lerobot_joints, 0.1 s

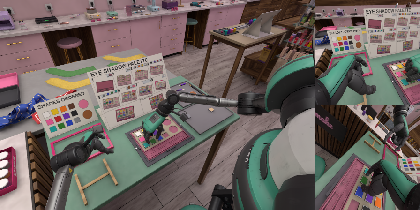R joints 19 40 -31 103 65 -67 -38, 426 -137 35, 0 0 -100, 40 92 0, 18, tips 15 24 125, 15 70 126, 7 43 74, -9 40 66, -22 39 59. L joints 65 40 -81 84 -90 33 -156, 539 31 107, -20 -53 -82, -94 35 0, 45, tips 15 -6 124, 15 -87 126, 6 -44 74, -10 -40 66, -22 -39 59. Torso joints 383. Base. Camera 171 262 658, 39 -65 -66, -85 -53 3
{"right_j1.pos": 18.8, "right_j2.pos": 40.0, "right_j3.pos": -30.8, "right_j4.pos": 103.3, "right_j5.pos": 65.2, "right_j6.pos": -66.6, "right_j7.pos": -37.6, "right_grip.pos": 18, "right_thumb_x.pos": 15.0, "right_thumb_y.pos": 24.1, "right_thumb_z.pos": 124.7, "right_index_x.pos": 15.0, "right_index_y.pos": 70.0, "right_index_z.pos": 126.0, "right_middle_x.pos": 6.6, "right_middle_y.pos": 43.3, "right_middle_z.pos": 73.6, "right_ring_x.pos": -9.5, "right_ring_y.pos": 39.5, "right_ring_z.pos": 65.8, "right_little_x.pos": -21.7, "right_little_y.pos": 38.7, "right_little_z.pos": 59.1, "left_j1.pos": 64.9, "left_j2.pos": 40.1, "left_j3.pos": -80.9, "left_j4.pos": 84.1, "left_j5.pos": -89.8, "left_j6.pos": 33.5, "left_j7.pos": -156.2, "left_grip.pos": 46, "left_thumb_x.pos": 15.0, "left_thumb_y.pos": -5.9, "left_thumb_z.pos": 124.3, "left_index_x.pos": 15.1, "left_index_y.pos": -87.4, "left_index_z.pos": 125.6, "left_middle_x.pos": 6.2, "left_middle_y.pos": -43.6, "left_middle_z.pos": 74.2, "left_ring_x.pos": -9.8, "left_ring_y.pos": -40.1, "left_ring_z.pos": 65.9, "left_little_x.pos": -21.6, "left_little_y.pos": -39.1, "left_little_z.pos": 59.4, "t1.pos": 382.7, "forward.pos": 0.0, "left.pos": 0.0, "turn_left.pos": 0.0}

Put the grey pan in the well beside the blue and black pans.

{"right_j1.pos": 18.8, "right_j2.pos": 40.5, "right_j3.pos": -30.4, "right_j4.pos": 104.0, "right_j5.pos": 65.6, "right_j6.pos": -67.0, "right_j7.pos": -37.3, "right_grip.pos": 19, "right_thumb_x.pos": 15.2, "right_thumb_y.pos": 23.9, "right_thumb_z.pos": 124.7, "right_index_x.pos": 15.0, "right_index_y.pos": 69.8, "right_index_z.pos": 125.9, "right_middle_x.pos": 6.6, "right_middle_y.pos": 43.4, "right_middle_z.pos": 73.8, "right_ring_x.pos": -9.5, "right_ring_y.pos": 39.6, "right_ring_z.pos": 66.0, "right_little_x.pos": -21.4, "right_little_y.pos": 38.9, "right_little_z.pos": 58.6, "left_j1.pos": 64.9, "left_j2.pos": 40.1, "left_j3.pos": -80.9, "left_j4.pos": 84.1, "left_j5.pos": -89.8, "left_j6.pos": 33.5, "left_j7.pos": -156.2, "left_grip.pos": 46, "left_thumb_x.pos": 14.9, "left_thumb_y.pos": -5.9, "left_thumb_z.pos": 124.3, "left_index_x.pos": 15.1, "left_index_y.pos": -87.8, "left_index_z.pos": 125.8, "left_middle_x.pos": 6.2, "left_middle_y.pos": -43.5, "left_middle_z.pos": 74.4, "left_ring_x.pos": -9.8, "left_ring_y.pos": -40.1, "left_ring_z.pos": 66.0, "left_little_x.pos": -21.4, "left_little_y.pos": -38.8, "left_little_z.pos": 58.9, "t1.pos": 382.7, "forward.pos": 0.0, "left.pos": 0.0, "turn_left.pos": 0.0}
